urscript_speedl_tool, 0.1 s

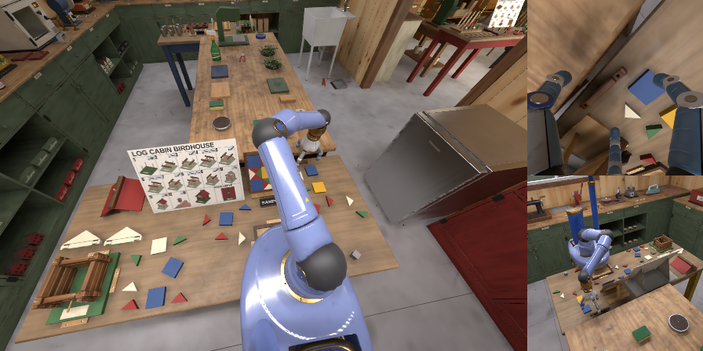R 212 691 603, -6 99 9, 38 10 -92, 125, tips 0 -75 147, 59 34 147, -59 34 147. Base. Head -8 55. Camera 769, 0 82 57, 100 0 0

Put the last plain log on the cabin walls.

speedl(in_tool([-0.077, -0.035, 0.014, 0.23, 0.15, 0.60]), a=5)
rq_move(68)
set_thumb([0.000, 0.039, 0.001])
set_index([-0.036, -0.020, 0.000])
set_middle([0.037, -0.020, 0.000])
set_base([0.000, 0.000, 0.00])
set_head([0.00, 0.00])
